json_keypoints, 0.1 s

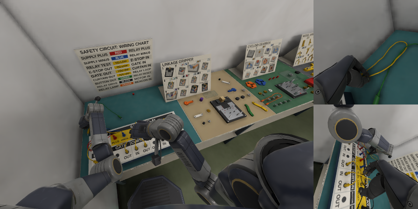R 336 13 177, 21 -4 -98, 36 93 4, 43, tips 15 18 125, 24 76 125, 7 76 125, -10 40 66, -21 39 60. L 552 339 27, 9 -1 -100, -15 -99 0, 0, tips 14 -38 125, 16 -53 126, 6 -43 66, -9 -40 59, -21 -39 53. Base. Head -11 52. Camera 108 -13 707, 61 -12 -78, -19 -98 0
{"right": {"points": [310.1, 18.4, 294.1, 324.0, -16.1, 175.7, 347.1, 42.9, 178.2], "thumb": [14.9, 17.7, 124.6], "index": [23.9, 76.3, 125.3], "middle": [6.5, 76.0, 125.2], "ring": [-10.1, 40.4, 66.1], "little": [-21.2, 39.3, 59.6]}, "left": {"points": [541.6, 340.1, 146.7, 550.4, 328.9, 27.1, 553.3, 348.7, 27.1], "thumb": [14.5, -38.0, 124.9], "index": [16.3, -52.6, 125.9], "middle": [6.2, -43.3, 66.5], "ring": [-9.4, -39.8, 58.5], "little": [-21.0, -39.3, 53.1]}, "base": [0.0, 0.0, 0.000], "head": [-0.192, 0.899]}

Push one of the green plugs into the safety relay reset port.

{"right": {"points": [309.5, 18.2, 294.3, 323.5, -16.3, 175.9, 346.6, 42.7, 178.4], "thumb": [15.0, 17.5, 124.6], "index": [24.1, 76.6, 125.2], "ring": [-10.2, 40.4, 66.3], "little": [-20.9, 39.3, 59.6]}, "left": {"points": [549.4, 318.6, 168.8, 559.0, 308.3, 49.2, 560.2, 328.3, 49.2], "thumb": [15.6, -48.8, 121.7], "index": [18.3, -42.7, 122.9], "middle": [6.2, -43.8, 64.4], "ring": [-9.5, -40.8, 56.9], "little": [-20.6, -39.7, 52.6]}, "head": [-0.190, 0.898]}
